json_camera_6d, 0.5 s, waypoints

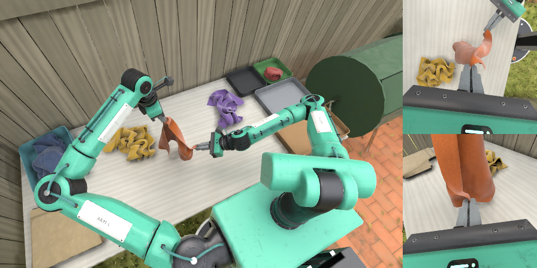R -16 63 1011, -89 17 42, 8 -85 52, 2. L -151 -63 831, 21 44 87, 37 79 -49, 2. Base. Camera 1067, 2 -53 -85
{"right": {"position": [-0.016, 0.063, 1.011], "rotation": [-0.443, -0.498, -0.746, 0.084, -0.851, 0.519], "gripper": 0.002}, "left": {"position": [-0.151, -0.063, 0.831], "rotation": [0.903, -0.429, 0.000, 0.374, 0.787, -0.491], "gripper": 0.002}, "base": [0.000, 0.000, 0.000]}

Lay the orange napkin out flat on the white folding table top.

{"right": {"position": [0.022, 0.008, 0.991], "rotation": [-0.638, -0.328, -0.696, -0.133, -0.844, 0.520], "gripper": 0.001}, "left": {"position": [-0.150, -0.060, 0.836], "rotation": [0.901, -0.433, 0.020, 0.388, 0.784, -0.484], "gripper": 0.004}, "base": [0.000, 0.000, 0.000]}
